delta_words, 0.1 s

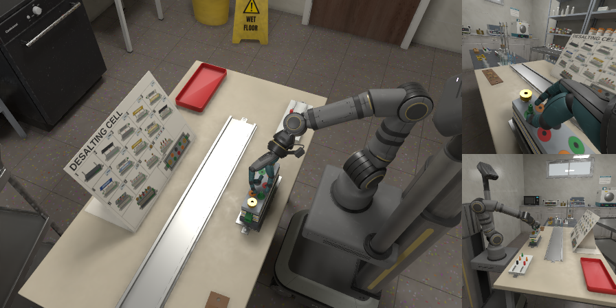R 85 915 546, 2 78 -63, -99 -6 -11, 12, tips 13 22 104, 13 57 105, 6 37 63. Base. Camera 1033, 0 80 60, 100 0 0

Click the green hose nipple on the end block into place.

R right 1 up 23 away 2 tipaway 2 cw 1 tipright 1 close 1t501500500i500500500m500500500 B500500500
